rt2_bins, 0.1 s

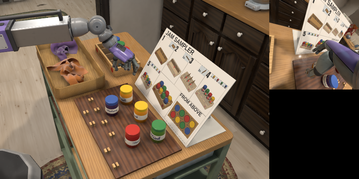R 654 -488 118, 0 0 -100, 50 -86 0, 67, tips 15 7 122, 24 88 123, 7 88 123, -8 31 78, -18 33 70. Base. Camera 14 -1176 769, 55 55 -63, 71 -70 2

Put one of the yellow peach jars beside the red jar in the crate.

0 117 115 127 128 128 128 73 128 128 128 128 128 128 128 128 128 128 128 128 128 128 128 128 128 128
